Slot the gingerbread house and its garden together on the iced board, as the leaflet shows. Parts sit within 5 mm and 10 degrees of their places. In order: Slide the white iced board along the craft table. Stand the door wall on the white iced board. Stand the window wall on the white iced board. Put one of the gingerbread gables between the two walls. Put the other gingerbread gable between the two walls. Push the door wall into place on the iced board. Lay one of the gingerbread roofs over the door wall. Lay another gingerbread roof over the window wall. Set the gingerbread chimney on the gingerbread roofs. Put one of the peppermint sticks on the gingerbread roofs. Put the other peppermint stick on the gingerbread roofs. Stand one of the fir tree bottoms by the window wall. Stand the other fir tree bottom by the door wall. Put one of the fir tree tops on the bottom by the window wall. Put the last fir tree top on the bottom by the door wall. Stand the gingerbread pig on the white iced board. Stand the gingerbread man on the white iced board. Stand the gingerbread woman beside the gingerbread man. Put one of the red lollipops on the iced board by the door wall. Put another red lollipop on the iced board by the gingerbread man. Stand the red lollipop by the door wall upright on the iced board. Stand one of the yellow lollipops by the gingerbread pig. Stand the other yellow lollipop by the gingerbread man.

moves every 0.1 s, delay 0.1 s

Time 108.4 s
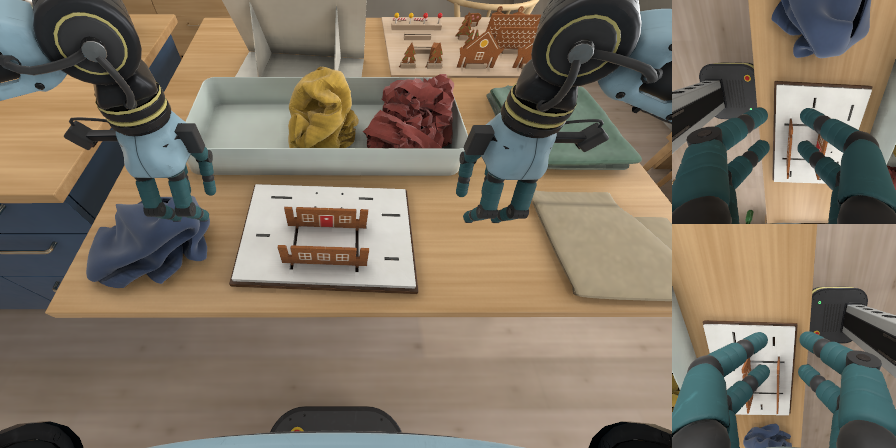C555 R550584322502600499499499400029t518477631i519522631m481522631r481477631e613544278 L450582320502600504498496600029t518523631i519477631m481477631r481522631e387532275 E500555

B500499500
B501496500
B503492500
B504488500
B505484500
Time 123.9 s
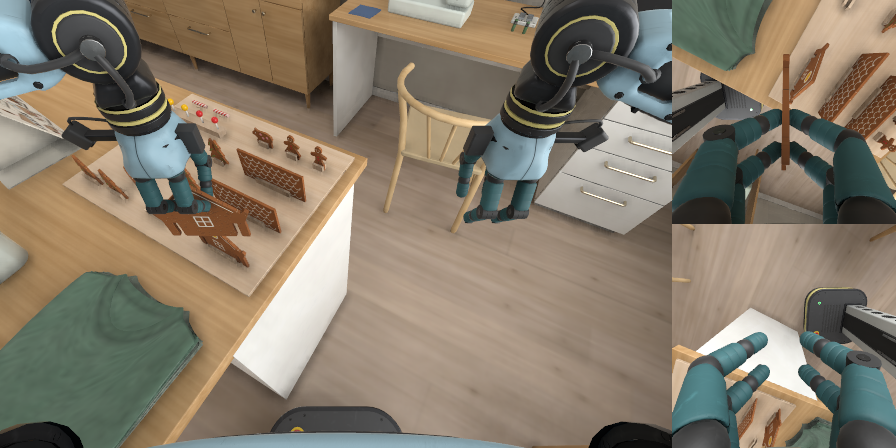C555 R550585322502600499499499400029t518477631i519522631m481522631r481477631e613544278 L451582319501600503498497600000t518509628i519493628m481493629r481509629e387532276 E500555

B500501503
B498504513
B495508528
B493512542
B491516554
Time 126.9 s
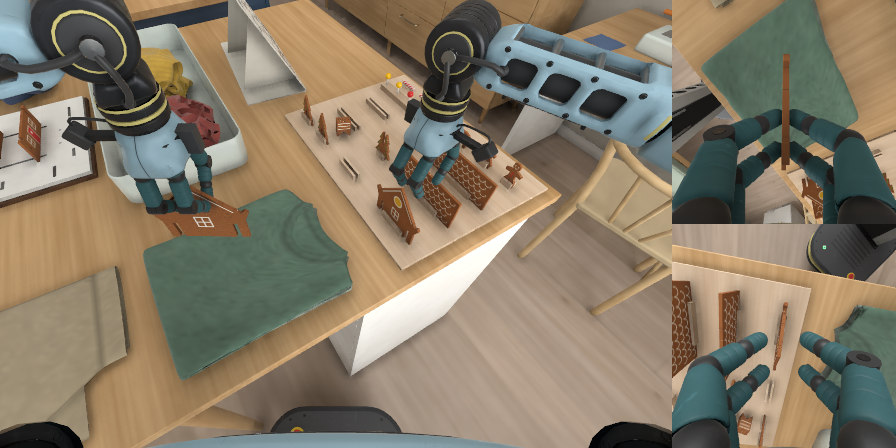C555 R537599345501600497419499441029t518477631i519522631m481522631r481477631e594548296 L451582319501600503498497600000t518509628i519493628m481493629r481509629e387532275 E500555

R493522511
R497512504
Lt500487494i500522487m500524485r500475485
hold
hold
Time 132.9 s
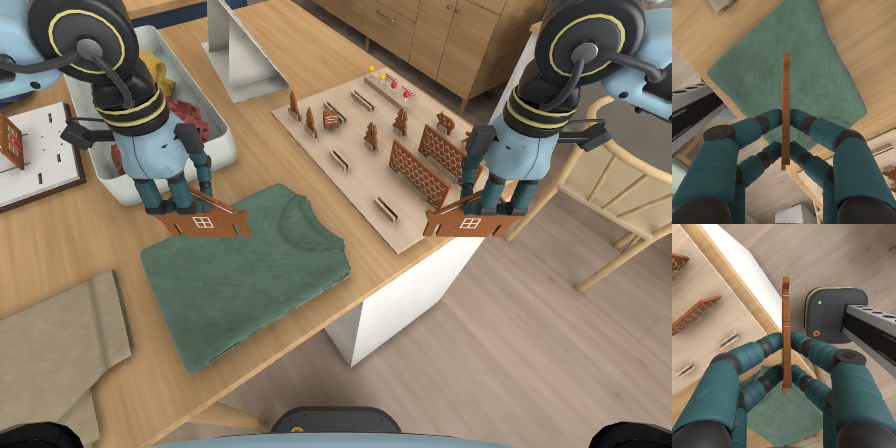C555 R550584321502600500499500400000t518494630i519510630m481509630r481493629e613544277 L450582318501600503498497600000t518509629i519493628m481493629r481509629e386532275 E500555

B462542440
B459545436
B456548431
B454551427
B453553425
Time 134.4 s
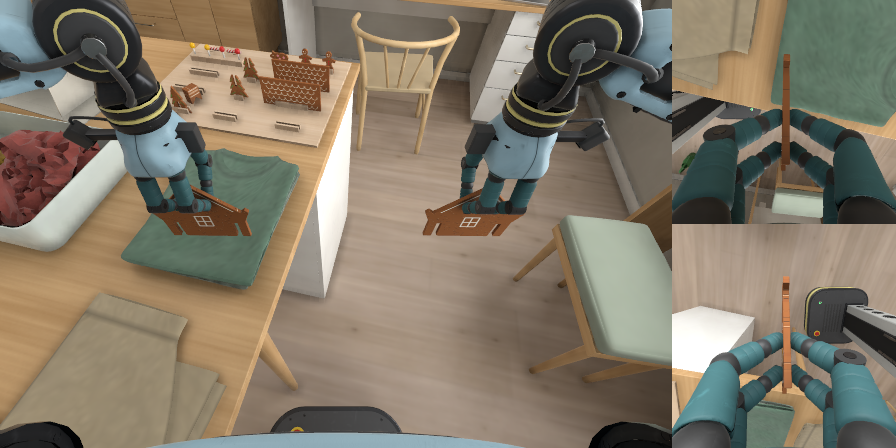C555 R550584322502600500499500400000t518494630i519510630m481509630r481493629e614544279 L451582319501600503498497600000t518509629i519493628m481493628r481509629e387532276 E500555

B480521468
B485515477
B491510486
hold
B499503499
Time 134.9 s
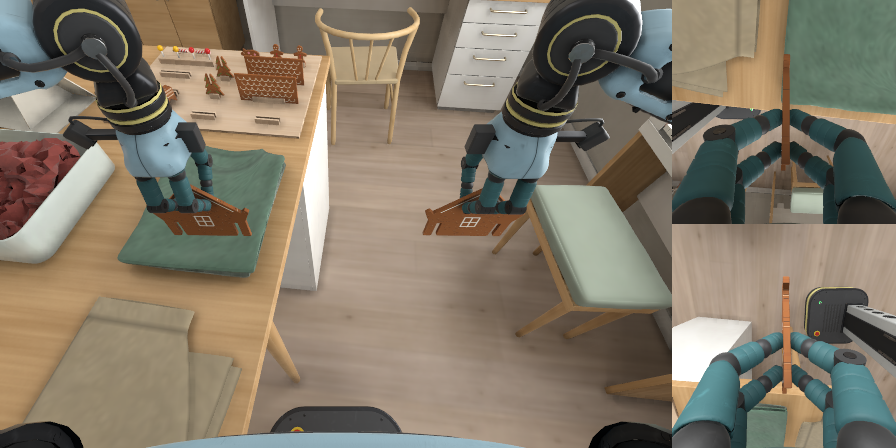C555 R550584322502600500499500400000t518494630i519510630m481509630r481493629e614544279 L451582319501600503498497600000t518509629i519493628m481493628r481509629e388532276 E500555

B498506500
B497511500
B496516500
B495520499
B494525499
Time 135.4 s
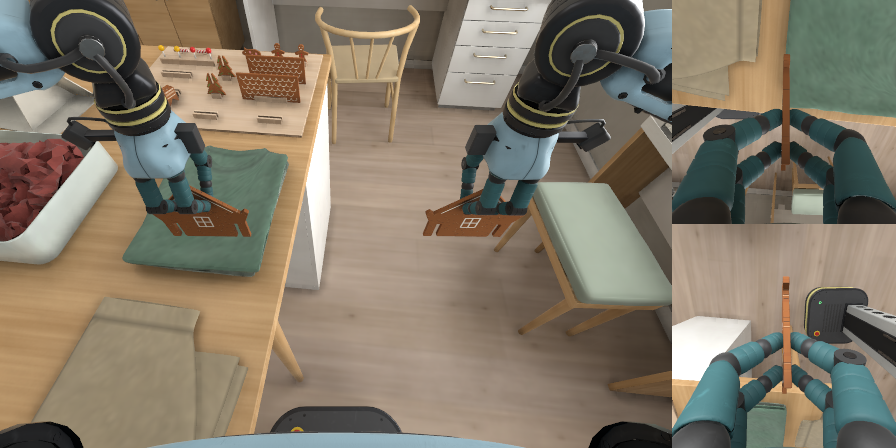C555 R550584322501600500499500400000t518494630i519510630m481509630r481493629e612544278 L450581319501600503498497600000t518509629i519493628m481493628r481509629e386532275 E500555

B493529499
B491533498
B490537498
B490541498
B489544498
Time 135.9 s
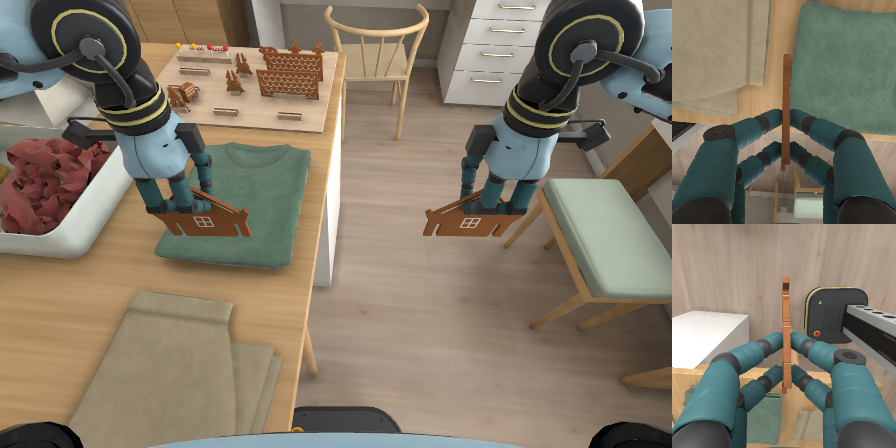C555 R550584321502600500499500400000t518494630i519510630m481509630r481493629e613544278 L450582319501600503498497600000t518509629i519493628m481493628r481509629e386532275 E500555

B488548498
B487551498
B487554497
B486557497
B485561497
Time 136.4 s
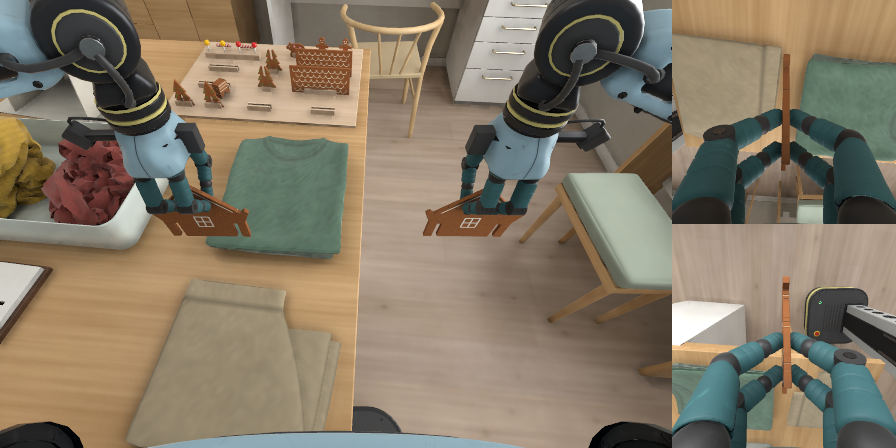C555 R550584322502600500499500400000t518494630i519510630m481509630r481493629e613544278 L451582319501600503498497600000t518509629i519493628m481493628r481509629e387532275 E500555

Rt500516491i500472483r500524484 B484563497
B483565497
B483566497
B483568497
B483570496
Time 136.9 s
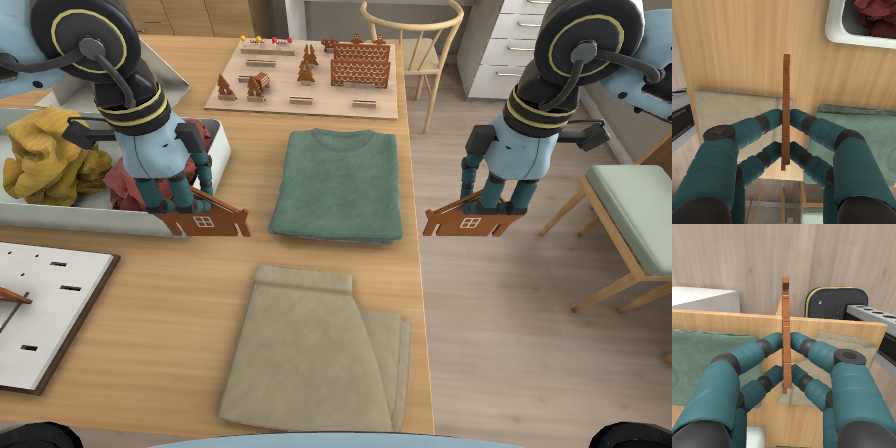C555 R550584322502600500499500400000t518494630i519510630m481509630r481494629e613544278 L451582319501600503498497600000t518509629i519493628m481493628r481509629e387532275 E500555

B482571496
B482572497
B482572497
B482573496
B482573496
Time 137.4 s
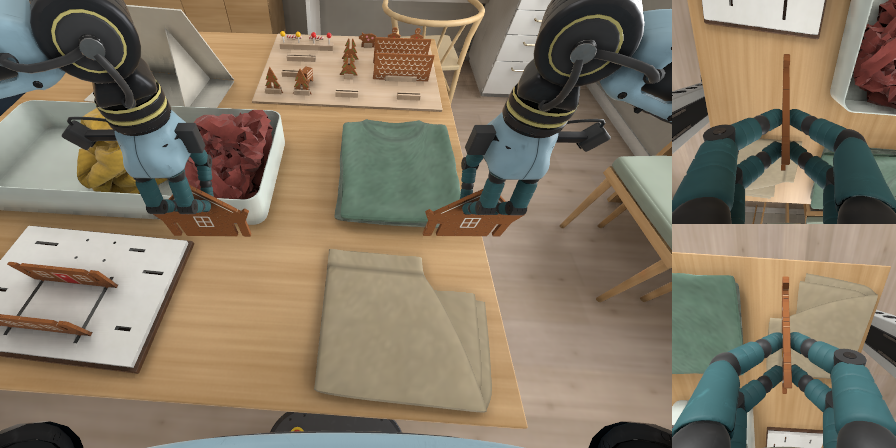C555 R550584322502600500499500400000t518494630i519510630m481509630r481494629e613544278 L451582319501600503498497600000t518509629i519493628m481493628r481509629e387532276 E500555

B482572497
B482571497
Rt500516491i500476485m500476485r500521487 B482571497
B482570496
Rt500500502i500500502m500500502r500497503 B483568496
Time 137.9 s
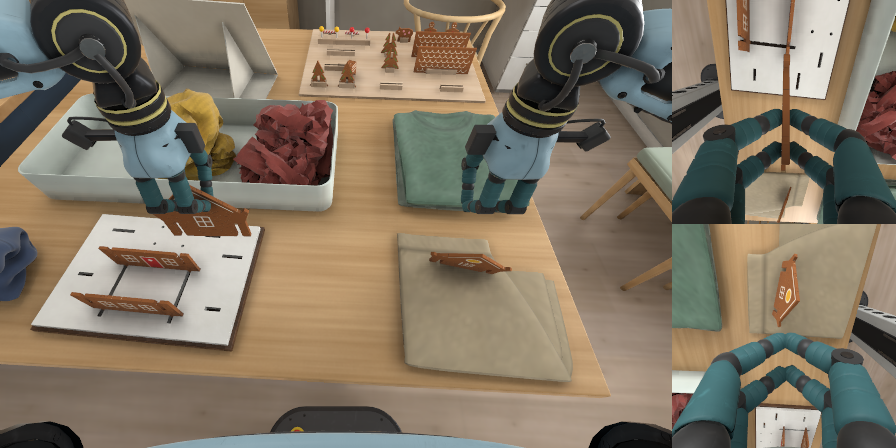C555 R550584322502600500499500400000t518496629i519506629m481506629r481496627e613544278 L451582319501600503498497600000t518509629i519493628m481493628r481509629e387532276 E500555

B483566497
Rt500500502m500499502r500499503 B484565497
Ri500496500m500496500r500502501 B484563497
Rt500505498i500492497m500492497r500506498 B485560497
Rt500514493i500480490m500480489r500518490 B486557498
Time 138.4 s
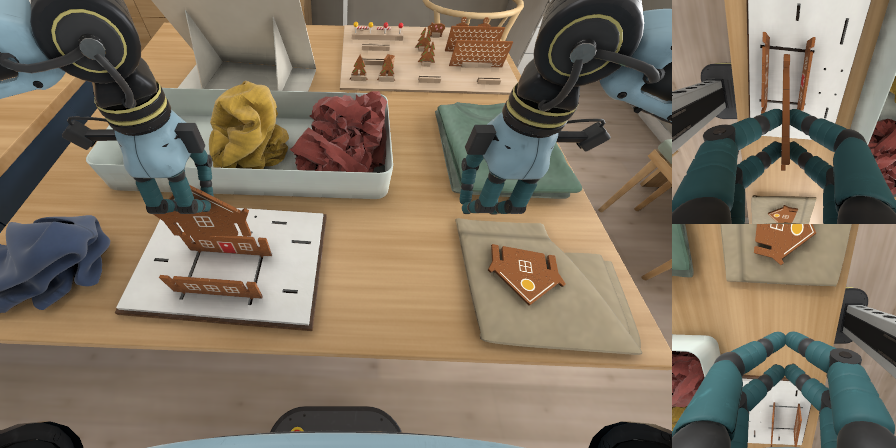C555 R550584322502600500499500400000t518495632i519508631m481507632r481493631e613544278 L451582319501600503498497600000t518509629i519493628m481493628r481509629e387532276 E500555

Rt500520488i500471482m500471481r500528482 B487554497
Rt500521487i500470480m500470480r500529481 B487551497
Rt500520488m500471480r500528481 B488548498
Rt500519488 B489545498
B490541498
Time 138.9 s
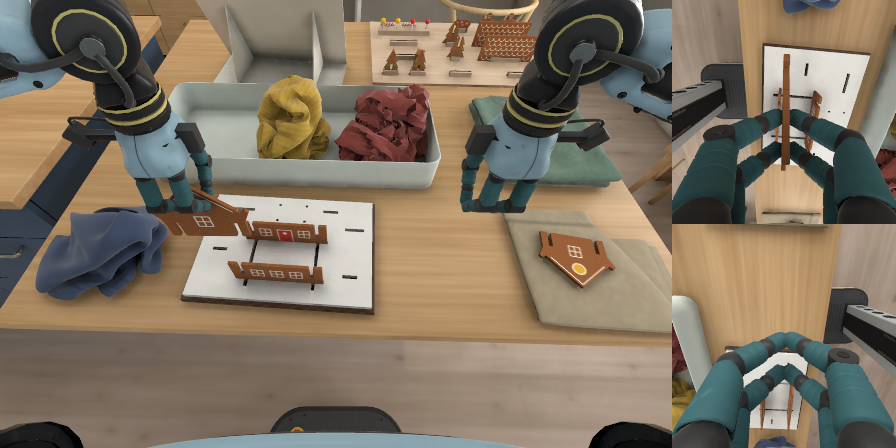C555 R550584322502600500499500400000t518497630i519507631m481505631r481495630e614544278 L451582319501600503498497600000t518509629i519493628m481493628r481509629e387532276 E500555

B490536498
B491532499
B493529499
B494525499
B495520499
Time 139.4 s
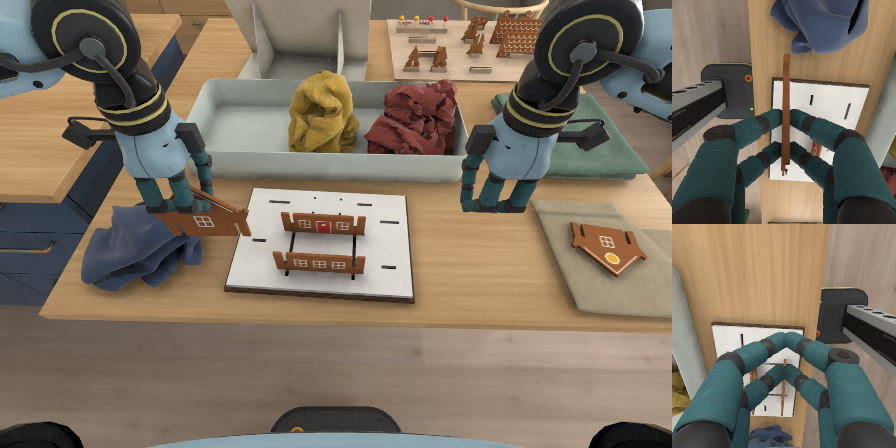C555 R550584322502600500499500400000t518497630i519507631m481505631r481495630e614544278 L451582319501600503498497600000t518509629i519493628m481493628r481509629e387532276 E500555

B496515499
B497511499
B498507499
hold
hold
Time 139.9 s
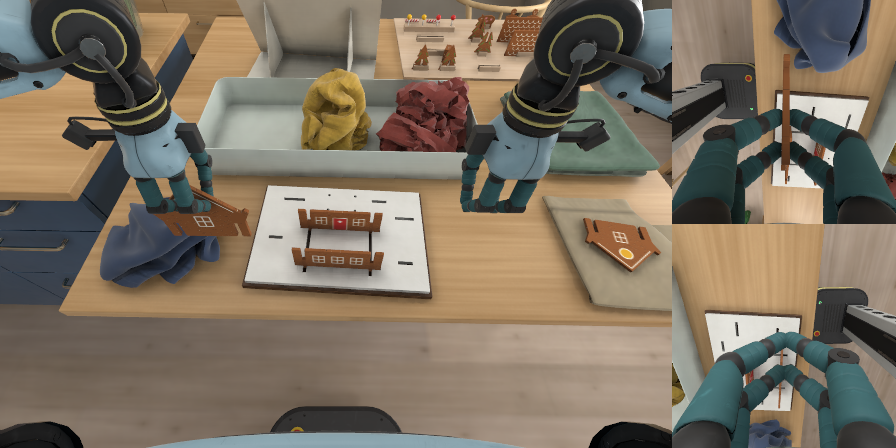C555 R550584322502600500499500400000t518497630i519507631m481505631r481495630e614544278 L451582319501600503498497600000t518509629i519493628m481493628r481509629e387532276 E500555

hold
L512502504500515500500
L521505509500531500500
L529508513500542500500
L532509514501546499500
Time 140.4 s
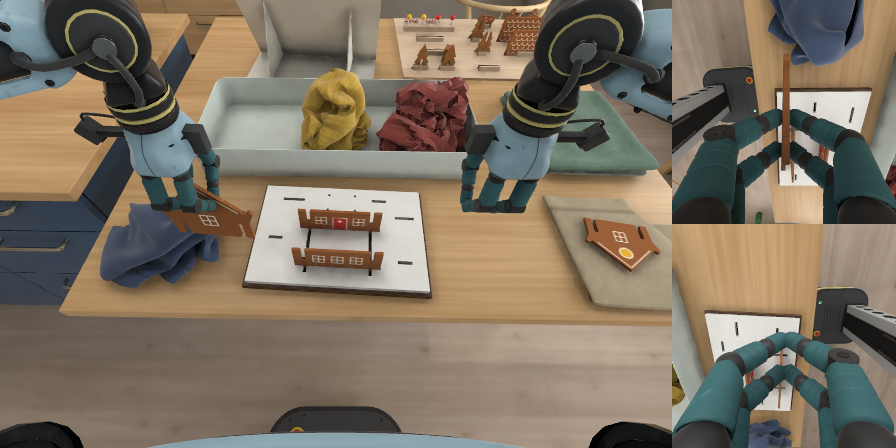C555 R550584322502600500499500400000t518497630i519507631m481505631r481495630e613544278 L454582320502600503512497599000t518509629i519493628m481493628r481509629e389531278 E500555

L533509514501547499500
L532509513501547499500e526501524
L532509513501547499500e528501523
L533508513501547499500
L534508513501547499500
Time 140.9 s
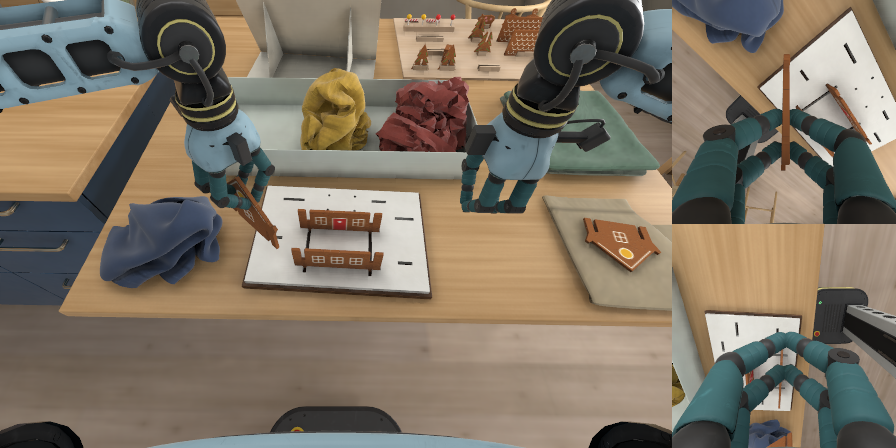C555 R550584322502600500499500400000t518497630i519507631m481505631r481495630e613544278 L467586326503600501571497570000t518509629i519493628m481493628r481509629e400532289 E500555

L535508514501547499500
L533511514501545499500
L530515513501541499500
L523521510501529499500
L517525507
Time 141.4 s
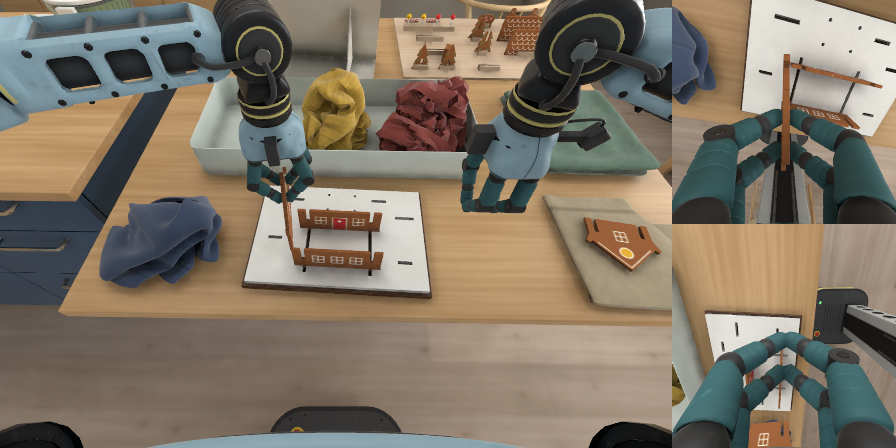C555 R550584322502600500499500400000t518497630i519507631m481505631r481495630e613544278 L480591332504600498599496511000t518509629i519493628m481493628r481509629e412535297 E500555

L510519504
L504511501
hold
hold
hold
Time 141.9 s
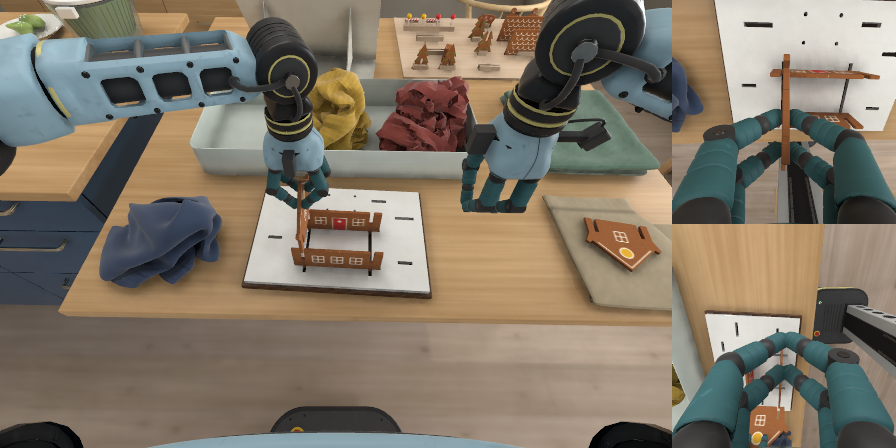C555 R550584321502600500499500400000t518497630i519507631m481505631r481495630e613544278 L485598334504600498600496497000t518509629i519493628m481493628r481509629e417538300 E500555

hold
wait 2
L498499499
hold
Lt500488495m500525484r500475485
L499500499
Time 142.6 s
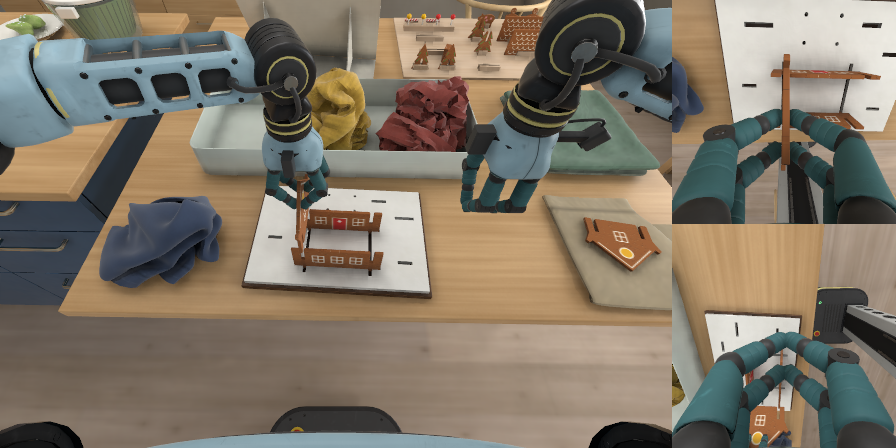C555 R550584322502600500499500400000t518497630i519507631m481505631r481495630e613544278 L485598334504600498600496497000t518509629i519493628m481493628r481509629e416538300 E500555

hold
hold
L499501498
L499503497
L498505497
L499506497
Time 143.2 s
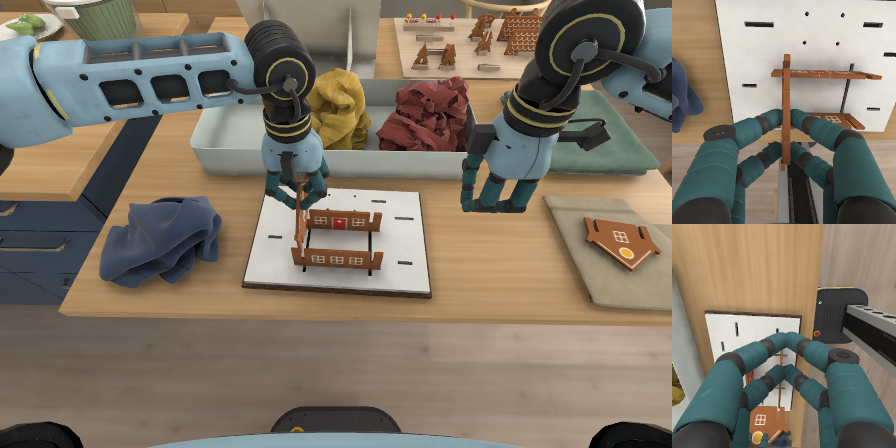C555 R550584322502600500499500400000t518497630i519507631m481505631r481495630e613544278 L485598334504600499600496497000t518510629i519493628m481493628r481509629e416538300 E500555

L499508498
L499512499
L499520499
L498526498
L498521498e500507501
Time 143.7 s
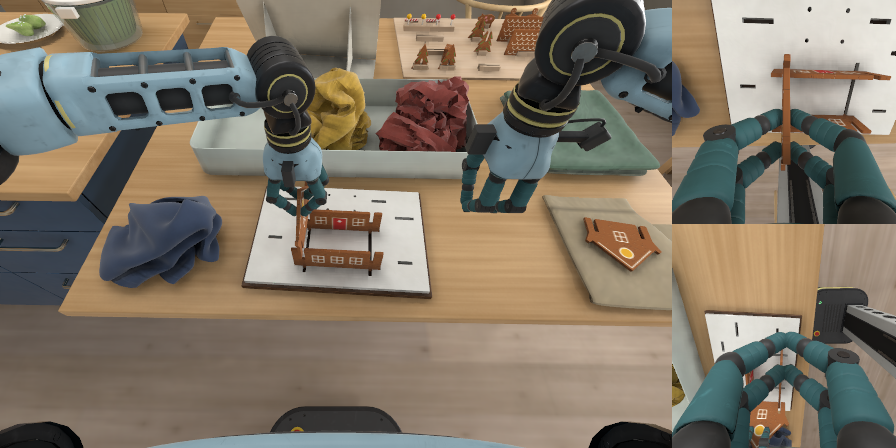C555 R550584322502600500499500400000t518497630i519507631m481505631r481495630e613544278 L484603334504600498600496498000t518510629i519493628m481493628r481509629e416541300 E500555

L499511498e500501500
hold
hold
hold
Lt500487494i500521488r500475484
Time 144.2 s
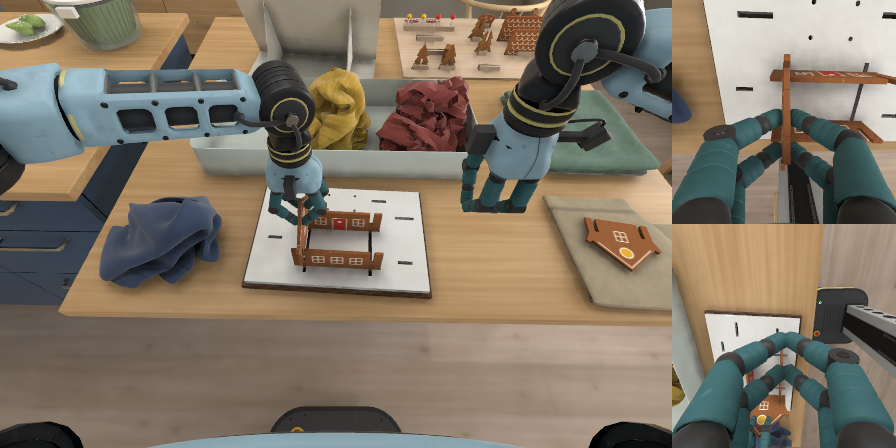C555 R550584322502600500499500400000t518497630i519507631m481505631r481495630e613544278 L484608333504600499600496498000t518510629i519493628m481493628r481509629e416542300 E500555

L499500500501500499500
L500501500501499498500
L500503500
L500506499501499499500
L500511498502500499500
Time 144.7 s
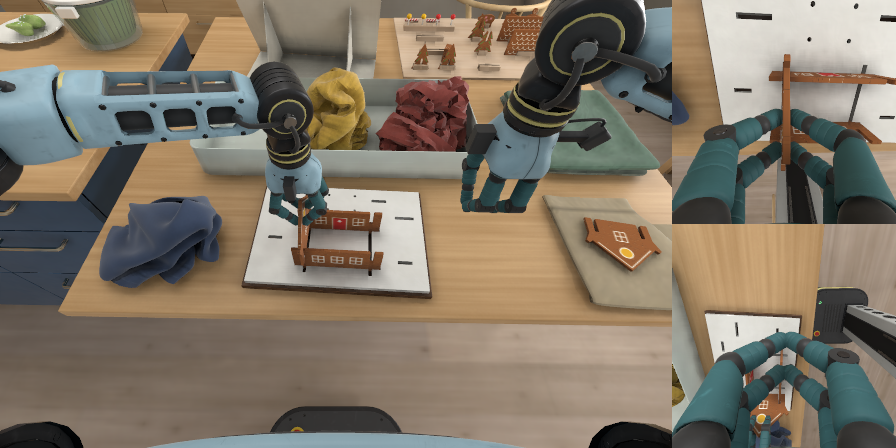C555 R550584322502600500499500400000t518497630i519507631m481505631r481495630e613544278 L484609334506600499600494498000t518510629i519493628m481493628r481509629e415542300 E500555

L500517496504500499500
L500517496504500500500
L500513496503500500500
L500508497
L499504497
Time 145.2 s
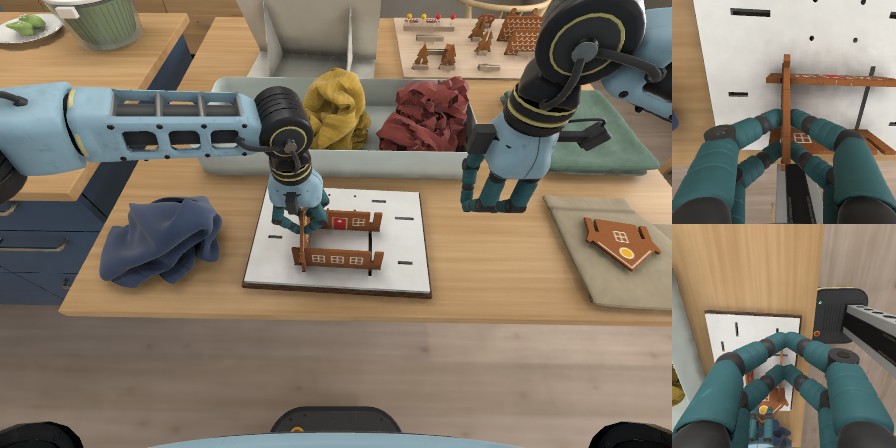C555 R550584322502600500499500400000t518497630i519507631m481505631r481495630e613544278 L485615333506600503600494498000t518510629i519493628m481493628r481509629e415544300 E500555

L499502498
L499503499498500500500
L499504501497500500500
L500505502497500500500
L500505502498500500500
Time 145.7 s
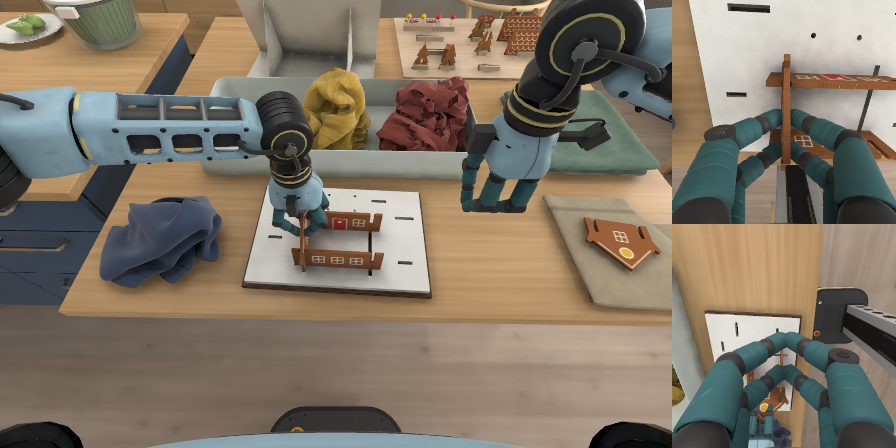C555 R550584322502600500499500400000t518497630i519507631m481505631r481495630e613544278 L484617333506600502600494498000t518510629i519493628m481493628r481509629e415545300 E500555

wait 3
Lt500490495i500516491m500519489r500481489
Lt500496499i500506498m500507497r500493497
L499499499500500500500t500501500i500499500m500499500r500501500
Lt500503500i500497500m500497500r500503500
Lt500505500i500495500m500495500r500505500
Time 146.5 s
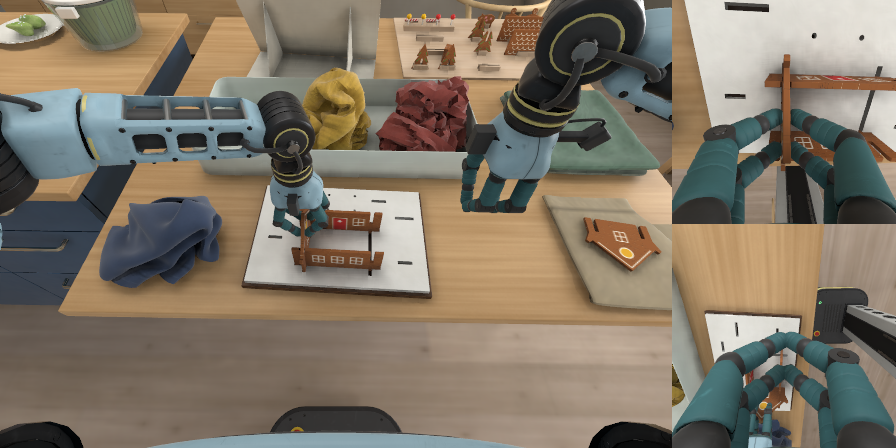C555 R550584322502600500499500400000t518497630i519507631m481505631r481495630e613544278 L485618334506600500600494498003t518511629i519492629m481491629r481510629e416546301 E500555

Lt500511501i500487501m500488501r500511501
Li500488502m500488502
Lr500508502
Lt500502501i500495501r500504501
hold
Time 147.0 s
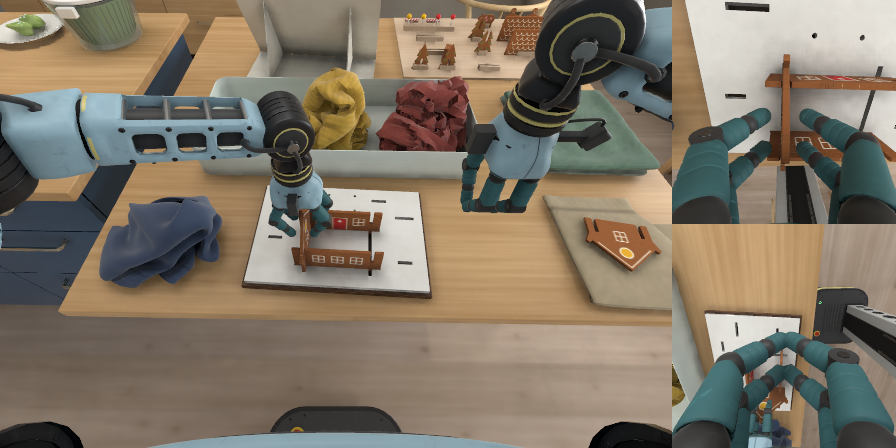C555 R550584322502600500499500400000t518497630i519507631m481505631r481495630e613544278 L485618334506600500600494498026t518522630i519480630m481479630r481521631e416546301 E500555

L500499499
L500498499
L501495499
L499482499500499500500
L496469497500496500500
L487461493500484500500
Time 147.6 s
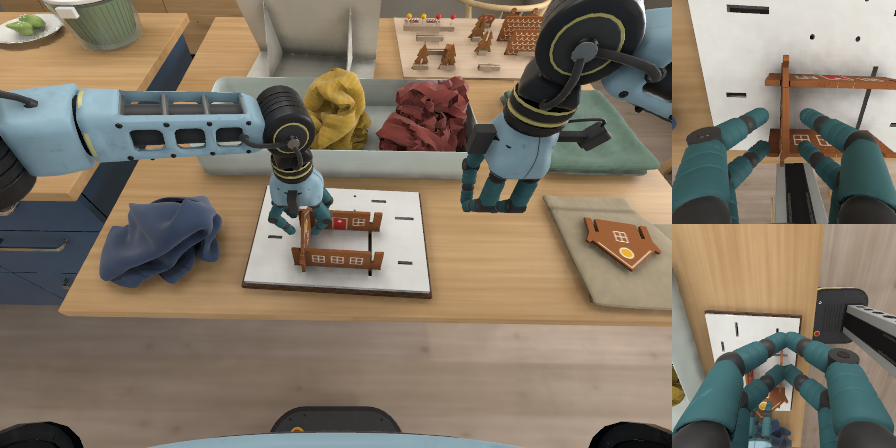C555 R550584322502600500499500400000t518497630i519507631m481505631r481495630e613544278 L485614334506600500600494499028t518522631i519478631m481478631r481522631e416545301 E500555

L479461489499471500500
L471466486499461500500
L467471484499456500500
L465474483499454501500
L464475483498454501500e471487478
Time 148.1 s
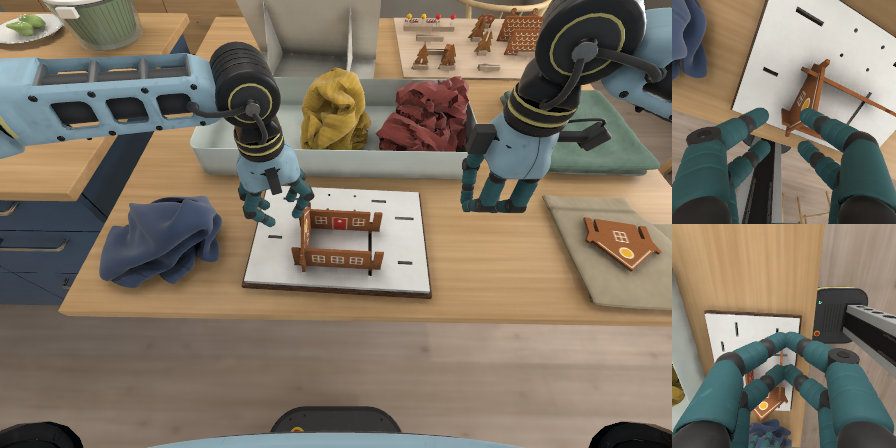C555 R550584322502600500499500400000t518497630i519507631m481505631r481495630e613544278 L475600329506600503590493543028t518522631i519478631m481478631r481522631e407539295 E500555

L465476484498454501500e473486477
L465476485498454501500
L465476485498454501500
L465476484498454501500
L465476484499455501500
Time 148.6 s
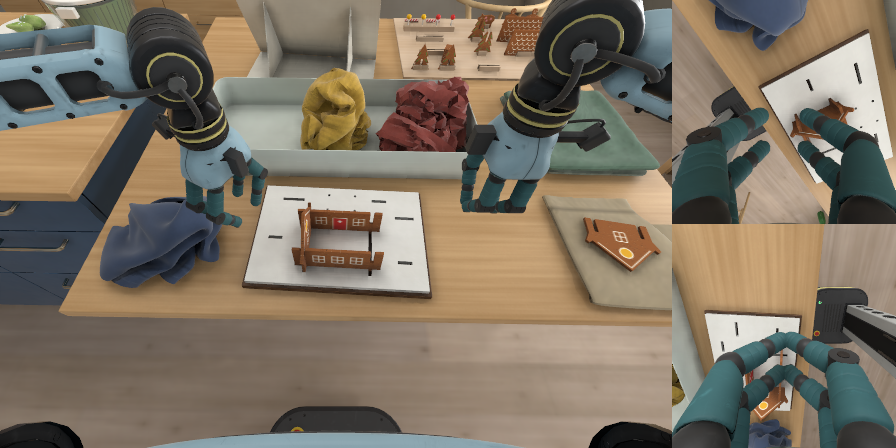C555 R550584322502600500499500400000t518497630i519507631m481505631r481495630e613544278 L461590324503600504544494590028t518522631i519478631m481478631r481522631e395534285 E500555

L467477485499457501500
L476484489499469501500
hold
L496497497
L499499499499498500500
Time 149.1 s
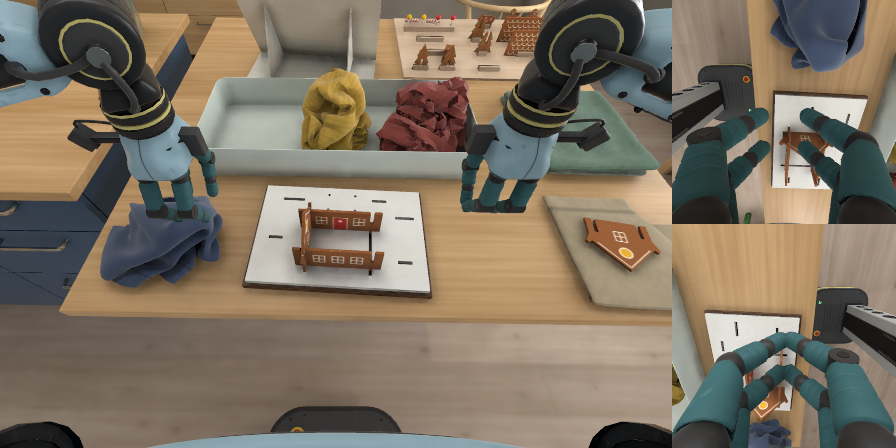C555 R550584322502600500499500400000t518497630i519507631m481505631r481495630e614544278 L451583319501600505499495600028t518522631i519478631m481478631r481522631e387533276 E500555

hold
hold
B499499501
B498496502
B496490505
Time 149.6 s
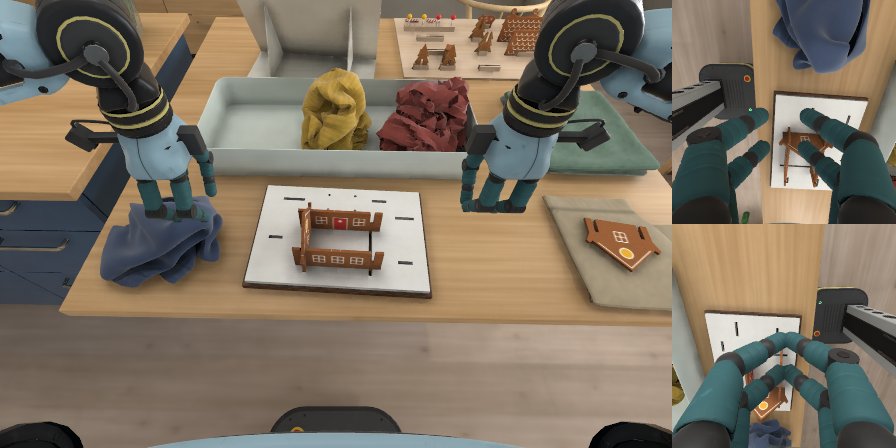C555 R550584322502600500499500400000t518497630i519507631m481505631r481495630e613544278 L451583319501600504498496600028t518522631i519478631m481478631r481522631e387533276 E500555

B495484508
B493478511
B491473513
B488468516
B487463519
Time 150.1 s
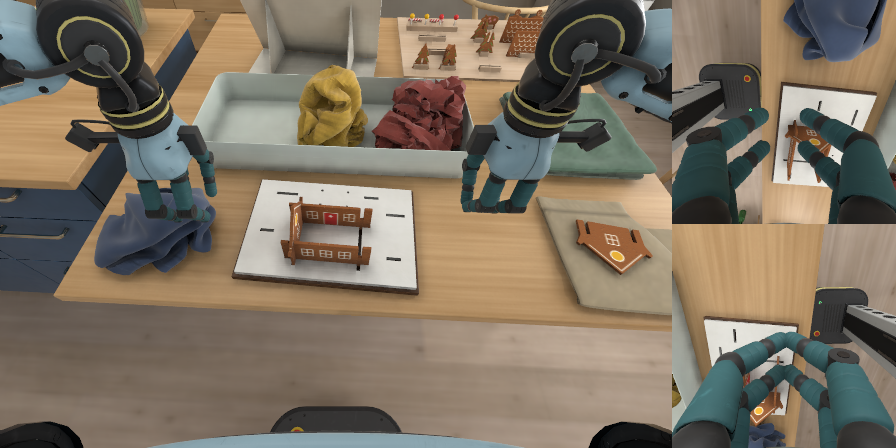C555 R550584322502600500499500400000t518497630i519507631m481505631r481495630e612544278 L451583319501600504498496600028t518522631i519478631m481478631r481522631e386533277 E500555

L501499498 B486458521
B484454523
B483450525
B482446527
B481442529
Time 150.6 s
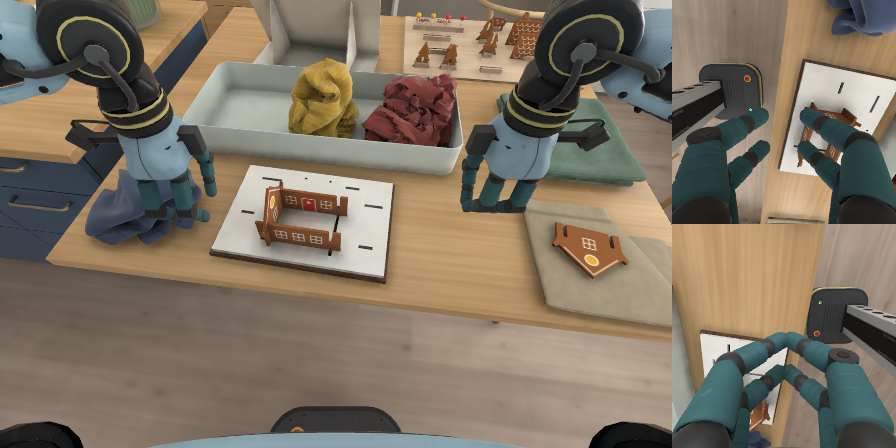C555 R550584322502600500499500400000t518497630i519507631m481505631r481495630e611544278 L451583319501600504498496600028t518522631i519478631m481478631r481522631e385533278 E500555

B479439530
B478437532
B478434533
B478432534
B477430535
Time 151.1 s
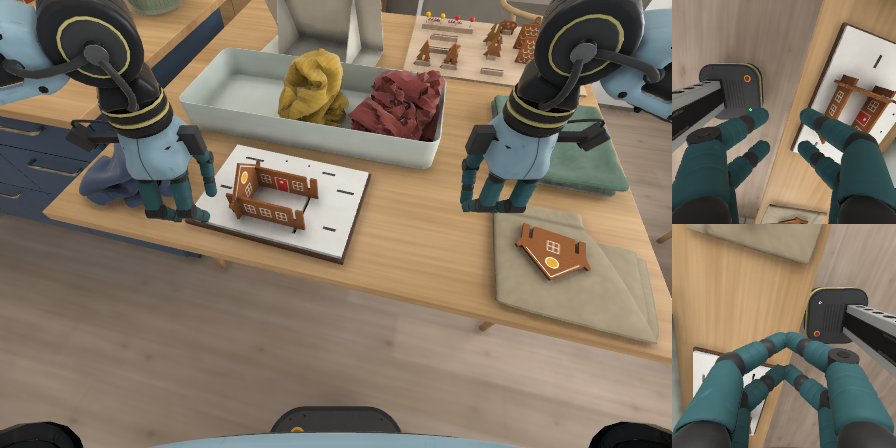C555 R550584322502600500499500400000t518497630i519507631m481505631r481495630e611544278 L451583319501600504498496600028t518522631i519478631m481478631r481522631e384533279 E500555

B477429535
B476429535
B476429536
B477429536
B477429535
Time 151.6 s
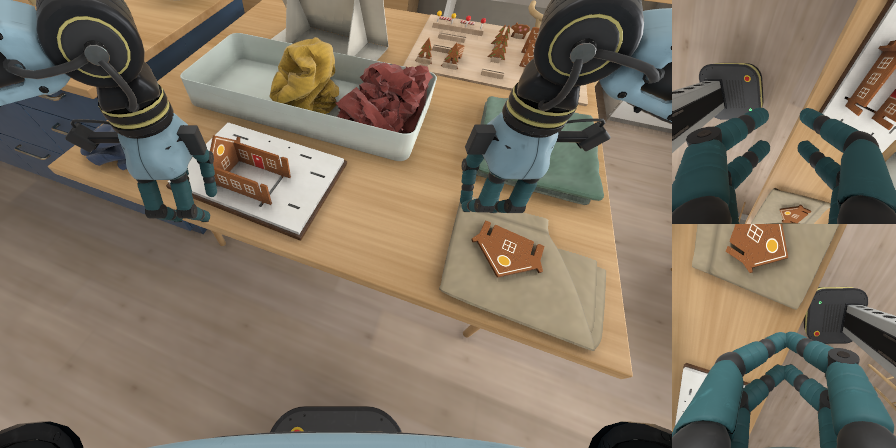C555 R550584322502600500499500400000t518497630i519507631m481505631r481495630e610544278 L451583319501600504498496600028t518522631i519478631m481478631r481522631e384533279 E500555

B477430535
B477432534
B478434533
B479437532
B480439531
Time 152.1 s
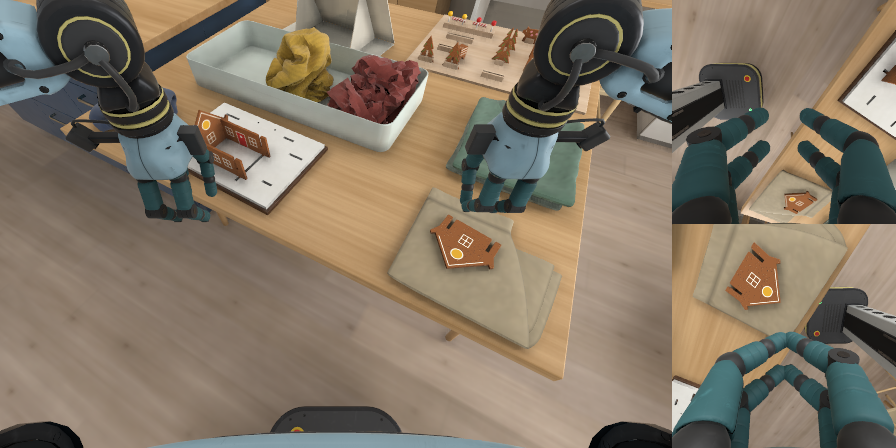C555 R550584322502600500499500400000t518497630i519507631m481505631r481495630e610544278 L450583319501600504498496600028t518522631i519478631m481478631r481522631e384533279 E500555

B481442528
B482446527
B483450525
B484454523
B486459521
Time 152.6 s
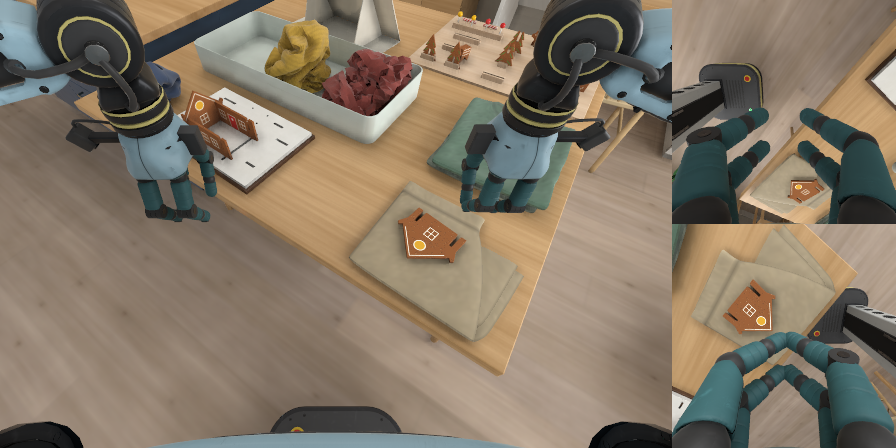C555 R550584322502600500499500400000t518497630i519507631m481505631r481495630e611544278 L450583319501600504498496600028t518522631i519478631m481478631r481522631e384533278 E500555

B487464518
B489469516
B491473513
B493479511
B494484508
